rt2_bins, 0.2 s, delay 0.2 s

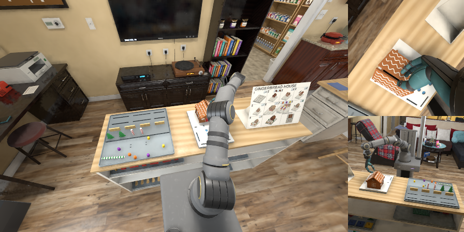R 551 -217 1003, 18 76 -62, -7 -62 -78, 19, tips 13 24 105, 20 55 106, 5 56 105. Base. Camera 17 144 1554, 64 -11 -76, -17 -98 0

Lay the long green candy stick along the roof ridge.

0 117 166 132 116 130 149 187 128 128 128 128 128 128 128 128 128 128 128 128
